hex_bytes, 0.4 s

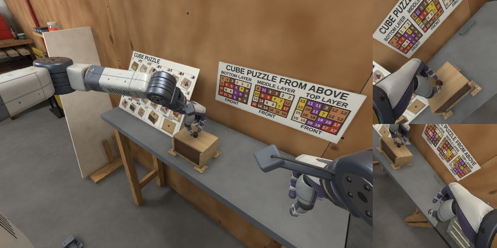R 203 323 198, 0 100 0, 35 0 94, 10, tips 15 29 125, 15 65 126, 7 43 74, -10 40 66, -21 39 59. L 32 407 521, 4 100 3, -80 5 -60, 9, tips 15 -30 124, 15 -63 126, 7 -45 65, -10 -43 57, -22 -41 52. Camera 516, 0 59 81, 100 0 0

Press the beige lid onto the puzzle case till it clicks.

8028018008008007FFE508008008008008008008008008008008008008008008008649B148B8008007FFCF77FF82F8008037BC7F380180D85A8028318427FD80B831
